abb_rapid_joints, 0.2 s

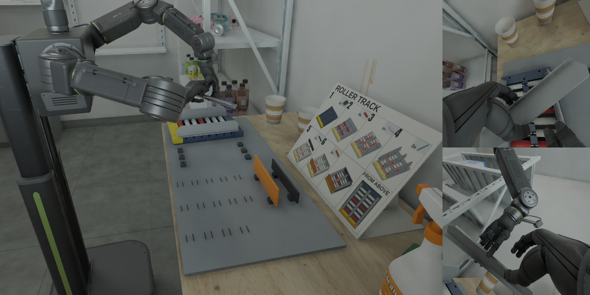R joints 84 42 -117 129 -42 -68 116, 499 -21 188, 76 42 -50, 44 24 87, 30, tips 13 18 104, 20 61 105, 5 61 105, -8 34 56, -18 33 50. L joints 118 16 -127 88 113 -63 90, 526 41 160, -42 -29 -86, -75 -43 51, 39, tips 13 -13 104, 20 -65 105, 5 -65 105, -8 -36 47, -18 -35 43. Torso joints 786. Base. Camera 252 -1100 541, 25 85 -46, 96 -28 0
T_ROB_R: MoveAbsJ [84.1,42.4,-117.5,129.3,-41.8,-68.2,115.9], vmax, fine, tool0;
T_ROB_R: g_MoveTo 30.0;
T_ROB_R: Set_thumb [12.5,18.1,104.4];
T_ROB_R: Set_index [19.9,60.6,105.4];
T_ROB_R: Set_middle [5.3,60.9,104.9];
T_ROB_R: Set_ring [-8.3,33.6,55.5];
T_ROB_R: Set_little [-18.2,33.2,49.6];
T_ROB_L: MoveAbsJ [117.8,15.8,-127.3,87.9,113.3,-63.1,90.4], vmax, fine, tool0;
T_ROB_L: g_MoveTo 39.2;
T_ROB_L: Set_thumb [12.9,-13.2,104.3];
T_ROB_L: Set_index [20.2,-64.8,105.3];
T_ROB_L: Set_middle [4.8,-65.1,105.4];
T_ROB_L: Set_ring [-8.3,-35.8,46.8];
T_ROB_L: Set_little [-18.2,-35.1,42.5];
Set_torso [786.3];
Set_base [0.0,0.0,0.0];

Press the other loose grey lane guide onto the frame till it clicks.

T_ROB_R: MoveAbsJ [84.3,42.0,-117.5,129.0,-41.5,-68.3,115.9], vmax, fine, tool0;
T_ROB_R: g_MoveTo 30.1;
T_ROB_R: Set_thumb [12.2,17.9,104.4];
T_ROB_R: Set_index [19.9,61.0,104.7];
T_ROB_R: Set_ring [-8.4,33.5,54.8];
T_ROB_R: Set_little [-18.0,33.2,49.6];
T_ROB_L: MoveAbsJ [117.8,15.9,-127.2,87.9,113.3,-63.1,90.3], vmax, fine, tool0;
T_ROB_L: g_MoveTo 24.6;
T_ROB_L: Set_thumb [13.7,-29.0,101.4];
T_ROB_L: Set_index [19.5,-56.7,104.1];
T_ROB_L: Set_middle [4.6,-57.8,103.9];
T_ROB_L: Set_ring [-8.4,-35.5,47.0];
T_ROB_L: Set_little [-17.7,-34.3,43.3];
